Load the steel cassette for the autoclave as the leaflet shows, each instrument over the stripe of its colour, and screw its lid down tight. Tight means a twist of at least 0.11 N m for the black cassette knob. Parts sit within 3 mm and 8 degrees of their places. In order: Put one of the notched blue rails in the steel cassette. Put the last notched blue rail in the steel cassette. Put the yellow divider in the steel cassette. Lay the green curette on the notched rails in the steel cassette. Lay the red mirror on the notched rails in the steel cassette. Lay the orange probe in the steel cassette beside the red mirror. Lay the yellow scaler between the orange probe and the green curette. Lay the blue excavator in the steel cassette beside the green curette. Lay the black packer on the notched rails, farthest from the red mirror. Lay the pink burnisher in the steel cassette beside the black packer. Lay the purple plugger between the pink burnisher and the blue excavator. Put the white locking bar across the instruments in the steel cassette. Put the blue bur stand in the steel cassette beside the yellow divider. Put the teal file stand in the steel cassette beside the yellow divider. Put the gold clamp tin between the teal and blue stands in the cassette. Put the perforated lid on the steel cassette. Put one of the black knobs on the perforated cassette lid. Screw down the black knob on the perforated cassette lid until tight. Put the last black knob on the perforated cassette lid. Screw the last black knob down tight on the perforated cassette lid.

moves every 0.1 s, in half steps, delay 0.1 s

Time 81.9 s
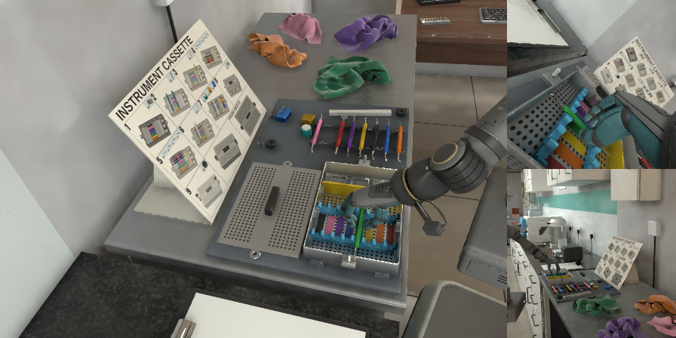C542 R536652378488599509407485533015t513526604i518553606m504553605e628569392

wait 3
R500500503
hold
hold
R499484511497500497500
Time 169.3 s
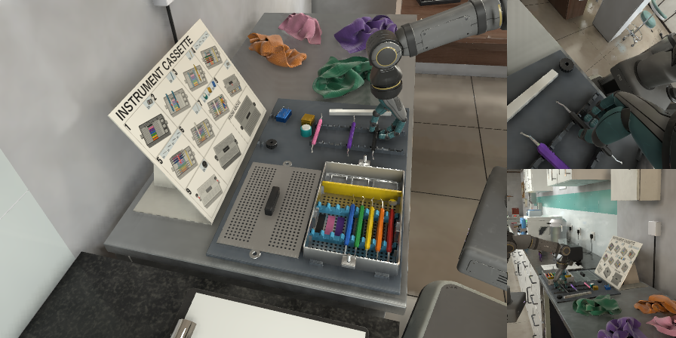C542 R560654449458589515586545475014t513526605i517553606m503552605e632583438

hold
hold
Rt500503500i500497500m500499500
Rt500506500i500494500m500495500
hold
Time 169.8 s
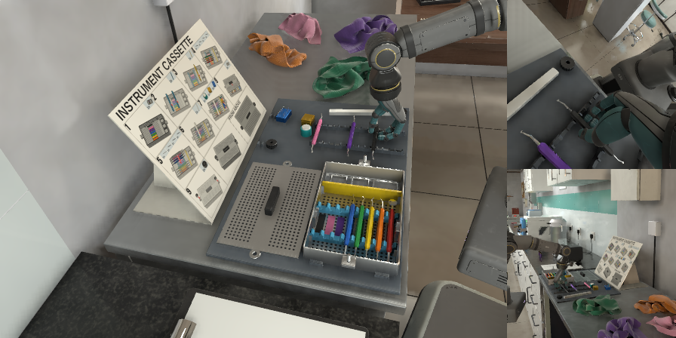C542 R559655449457589515586545475012t513527605i517551606m503552605e632584439

Rt500506500i500494500m500495500
Rt500503499i500497499m500500499
Rt501507497i500495498m500499499
Rt501512496i500493497m500498499
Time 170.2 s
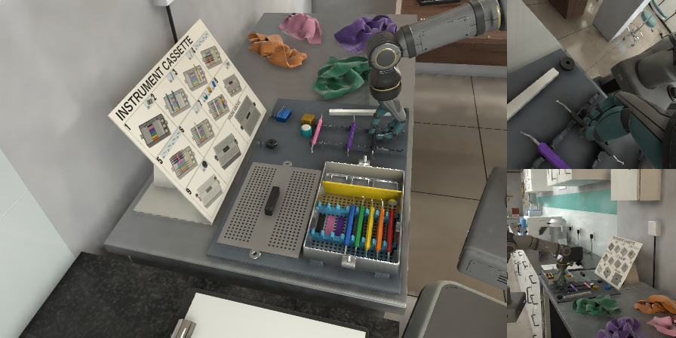C542 R560655449457589515586545475007t513529605i518548606m503549605e632583439

Rt501513495m500497499
Rt501512496i499492497
Rm500497499
hold
R501498502
R501492502
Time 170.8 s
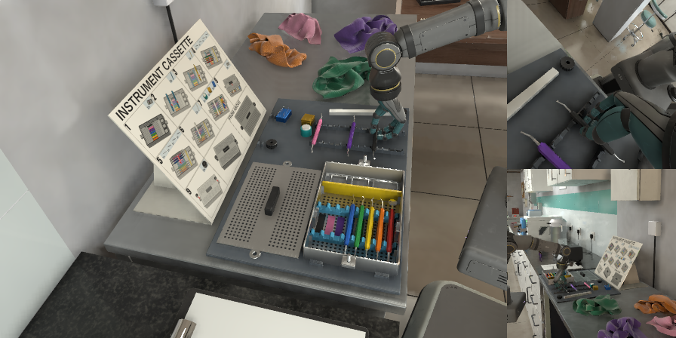C542 R559655449457589515586545475005t513531604i517548606m503549605e632584439

R501482502
R499470498e507504505
R494458490e505506509
R485448476
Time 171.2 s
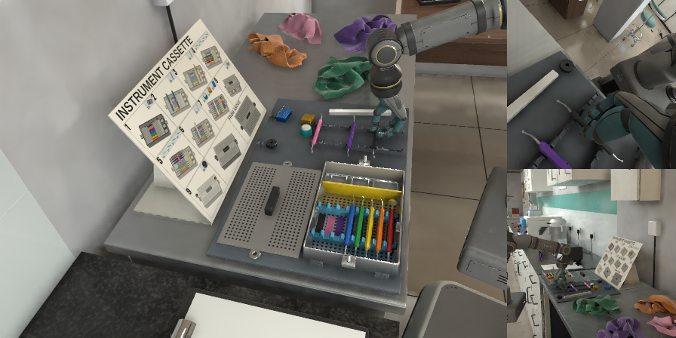C542 R560652449457589515586545475005t512531604i517548606m503549605e632583438

R473446460500500503500
R463456445501500504500
R460468434501500504500
R459478430501502504500
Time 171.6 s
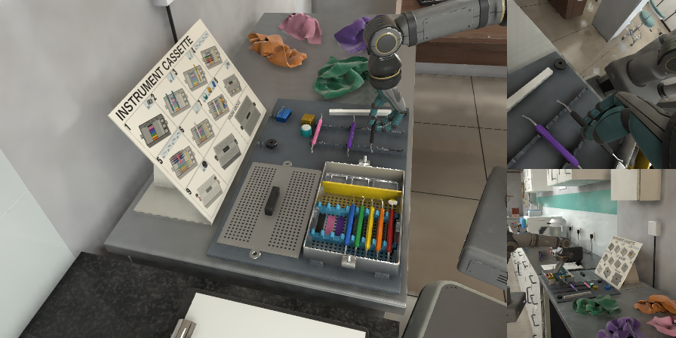C542 R556644443456589515585546475005t512531604i517548606m503549605e631583438

R459484427501502504500
R459490427502502506500
R459494427
R459498427500500506500
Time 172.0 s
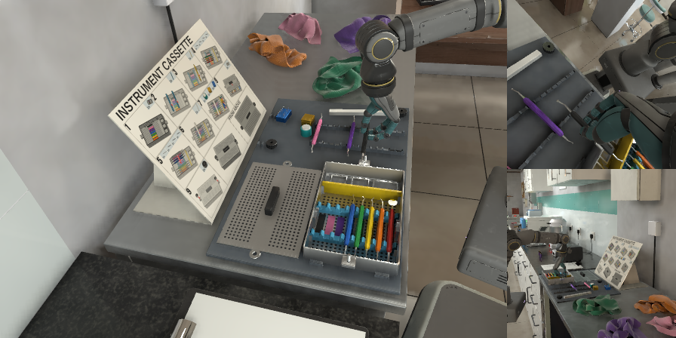C542 R549641431454587517584549475005t512531604i517548606m503549605e625581434

R456498427500500506500
R456498427501500507500
R455498425
R458500426501502504500m501496498
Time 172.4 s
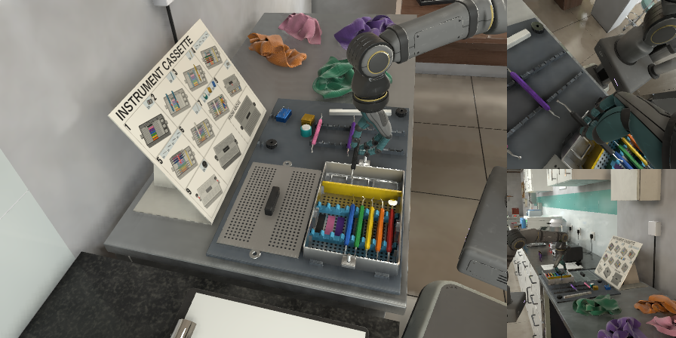C542 R541641418452586518582551475005t512531604i517548606m503549605e618581431

R456502427500502506500
R455500428501502507500
R456502430
R458508428501500504500
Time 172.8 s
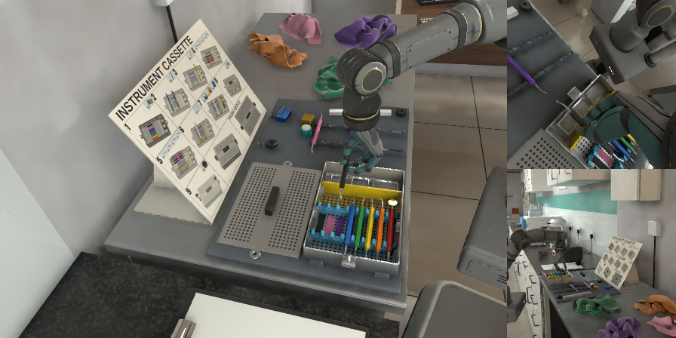C542 R534641405450584519580554475005t512531604i517548606m504549605e609583427

R460516429501500504500
R459522430
R464526439501500504500
R471528454
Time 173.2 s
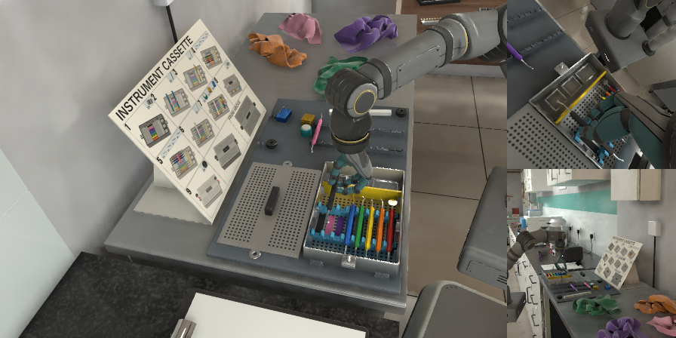C542 R526643393448583520579556475005t512531604i517548606m504549605e600586422

R484526472
R493516485
hold
R500500500
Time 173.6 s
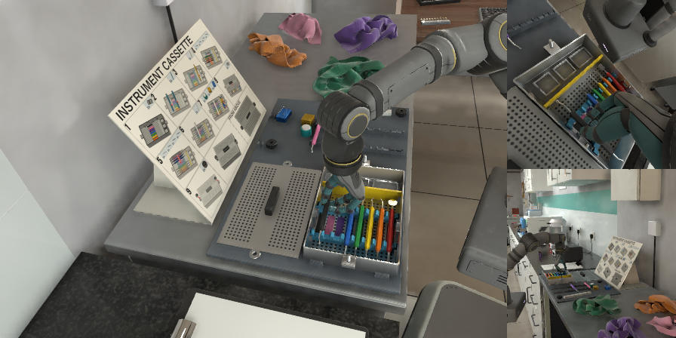C542 R522647387447582520579557475005t512531604i517548606m504549605e595589419

R501500502498500501500
hold
hold
hold
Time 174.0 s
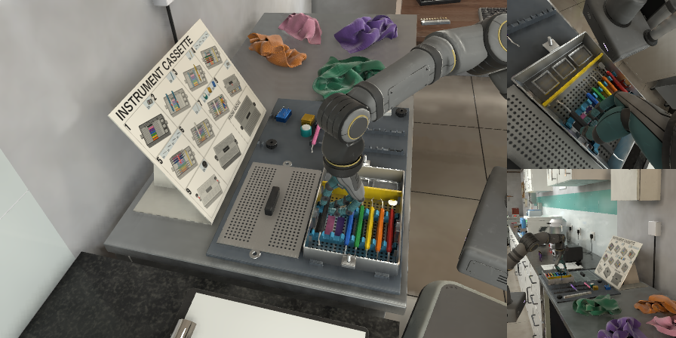C542 R522648386447582520578557475005t512531604i517548606m504549605e595589419

R500500503499500498500
R497504503497500497500
R495506504496500495500
R494506505496500495500
R494506505496500495500
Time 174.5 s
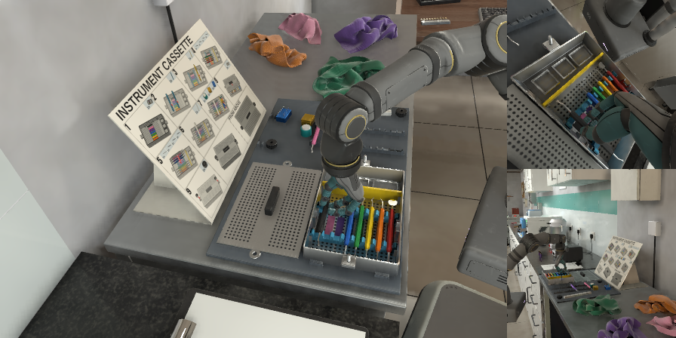C542 R522648386448583519579556474005t512531604i517548606m504549605e594590420

R494506505496500495500
R495506504
R497506503
R497504503
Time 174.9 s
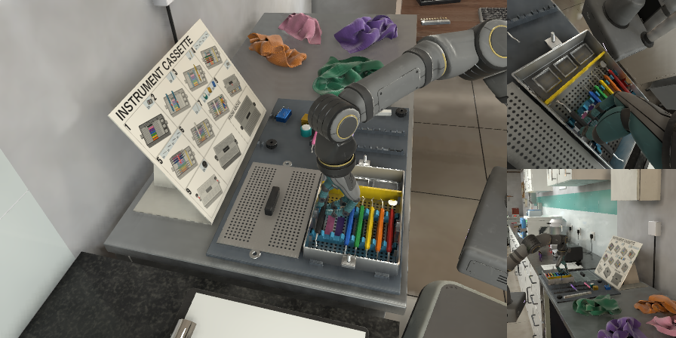C542 R521650387450585517581553473005t512531604i517548606m504549605e592592420

R497504503
R498504504
R500504503
R500504503
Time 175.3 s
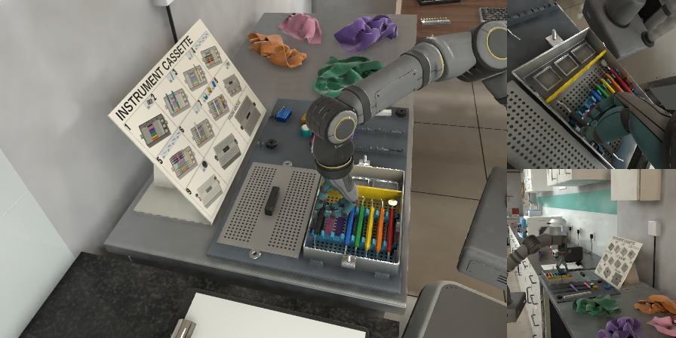C542 R520651387450585517581553473005t512531604i517548606m504549605e592592420

hold
R500504500
hold
R501504502
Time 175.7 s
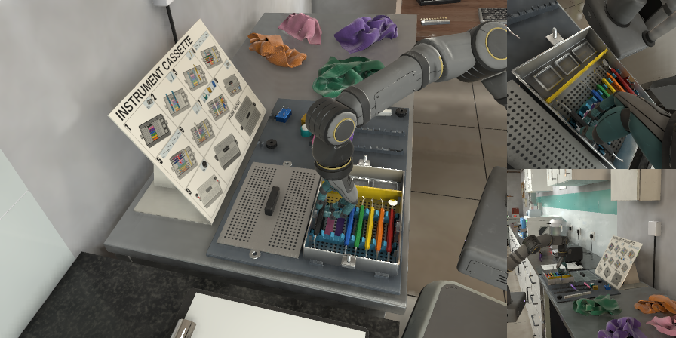C542 R520651387450585517581553473005t512531604i517548606m504549605e591593420

R501504502
R501504502
R501504502t503511496
R501504502
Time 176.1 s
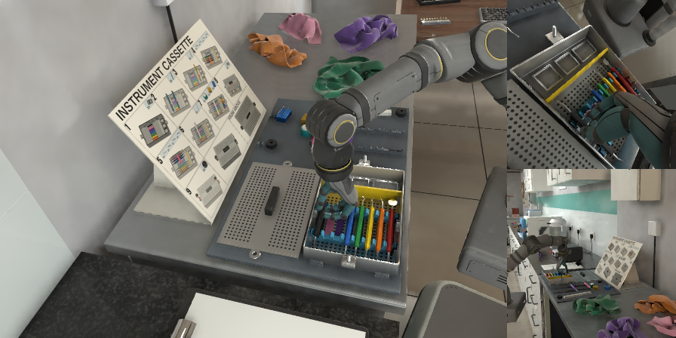C542 R520652387450585517581553473005t512531604i517548606m504549605e591593420

hold
R501502502
R500502500
R500504500
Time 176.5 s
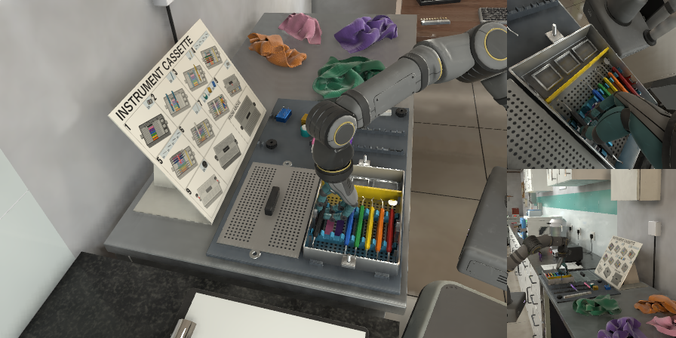C542 R520653387450585517581553473005t513530604i517547606m504548605e591593420

R498504501
R500504503
R500504503
R500506503
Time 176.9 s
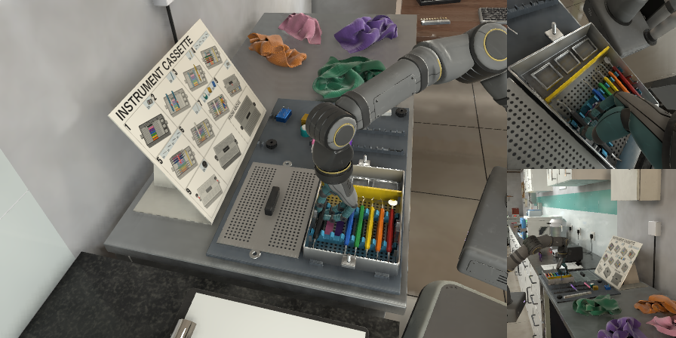C542 R520654387450585517581553473005t513530604i517547605m504548605e591593420

R500498503
R500498503
hold
hold
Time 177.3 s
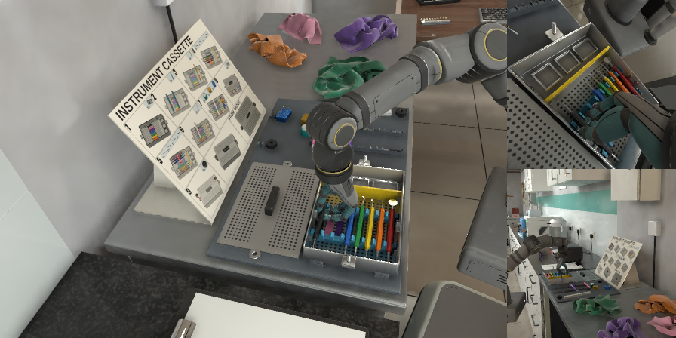C542 R520654387450585517581553473005t513530604i517547605m504548605e591593420

hold
Rt501512496
Rt501509497i500495498m500498499
R501498502t500503499i500498499m500499499
R503498500t500499500i500501500m500501500
R504496499t500498500i500501500m500501500
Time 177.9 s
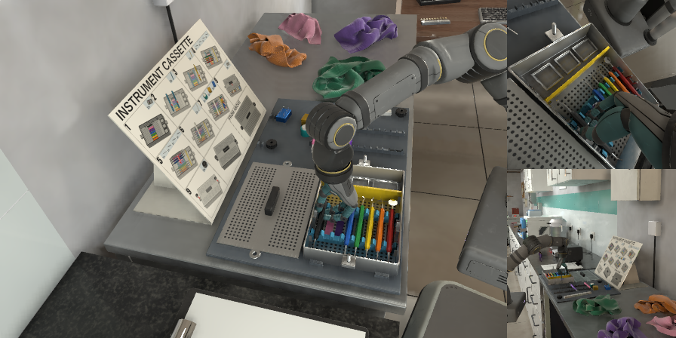C542 R520653387450585517581553473006t513530604i517548605m504549605e591593420

R506496500t500498500i500502500m500502500
R506492500
R507488499m500501500
R510482499m500499500
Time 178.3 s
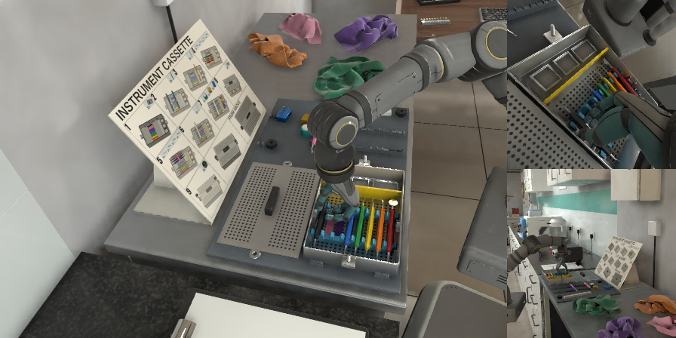C542 R521653387450585517581553473010t513527605i517550605m504551605e592592420

R512476498i500502500m500499500
R512474498i500501500m500500501
R510474499i500501500
R508480501
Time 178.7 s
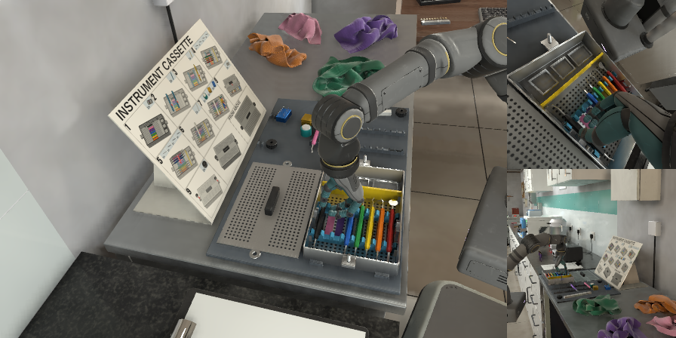C542 R523649386450585517581553473010t513528604i517551605m504550605e593591420

Rm500501500
hold
hold
R500494518500500497500
R501488538499500496500
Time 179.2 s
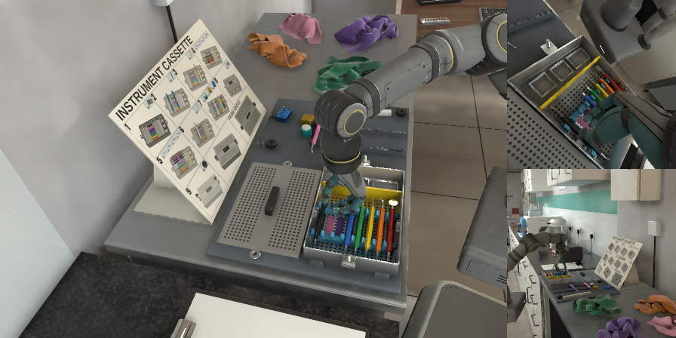C542 R524647386450585517581553473011t513528604i517551605m504551605e594590420

R502480564499500493500
R503478581499500493500
R505480593499498493500
R505486598498498491500
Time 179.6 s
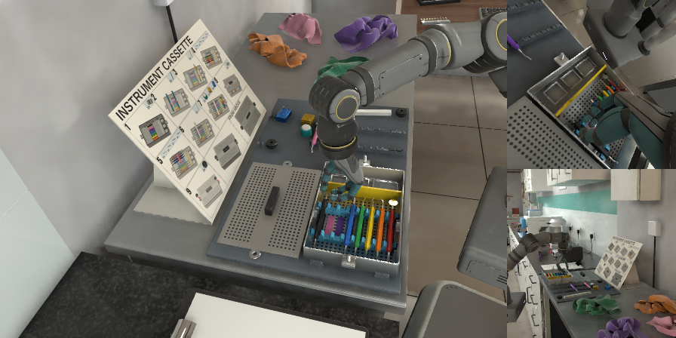C542 R524645395453587516582550473011t513528604i517551605m504551605e596590422

R505490601498498491500
R503496600498500491500
R503498600499500493500
R505498601499498493500
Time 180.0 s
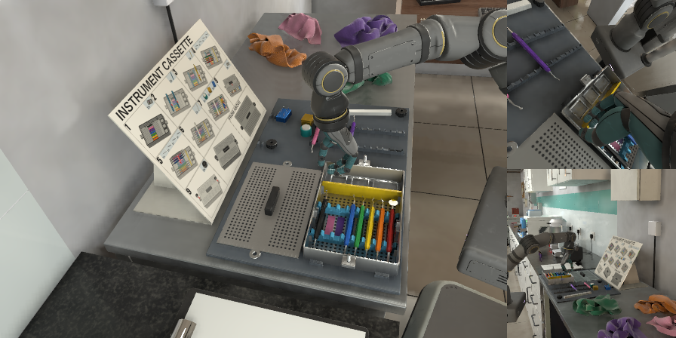C542 R525643411457589515585545473011t513528604i517551605m504551605e598591427

R503500602499498493500
R502500601499498493500
R500506599499500493500
R501512597499500493500
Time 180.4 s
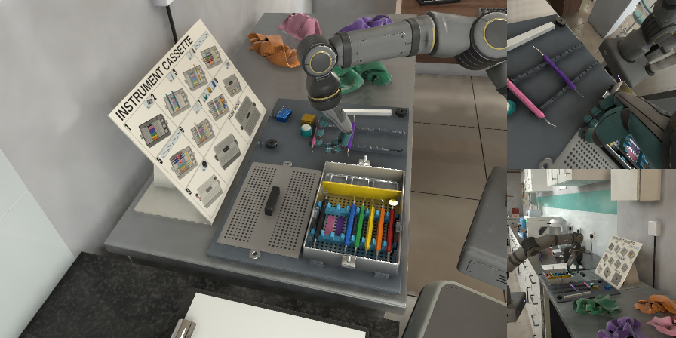C542 R525643428461591513587542474011t513528604i517551605m504551605e598594431

R502522595499500493500
R504526591500498494500
R505530574
R504528551
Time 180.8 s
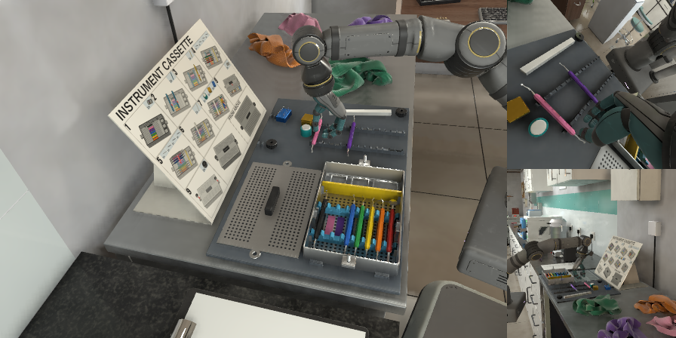C542 R525646444464593512589538473011t513528604i517551605m504551605e595599434

R503520529
hold
hold
hold
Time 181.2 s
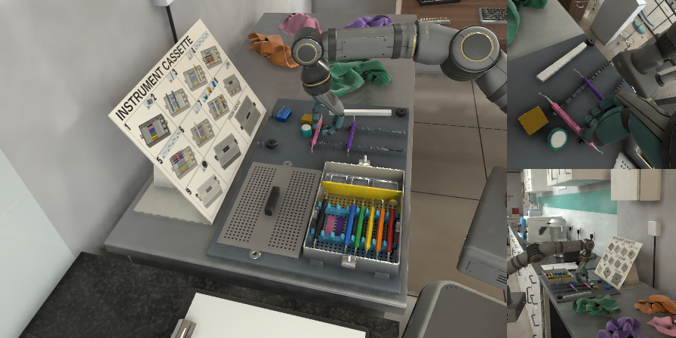C542 R526650451465593513589537474011t513528604i517551605m504551605e595602436

R500500500
hold
R498502501
R497504503
R495508504
R495510504
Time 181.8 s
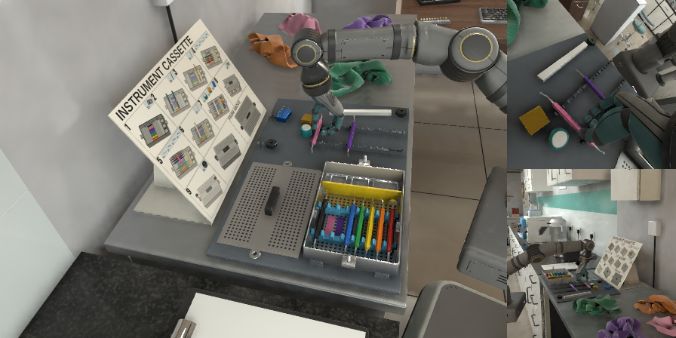C542 R525650451465593513589537474011t513528604i517551605m504551605e595602436

R497510503
R497510503
R496510501
R494510502
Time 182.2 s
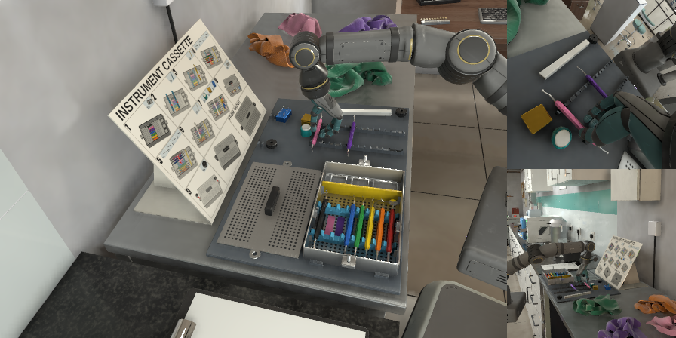C542 R525652452465593513589537474011t513528604i517551605m504551605e594603436

R494508502
R497508503
R497508503
hold
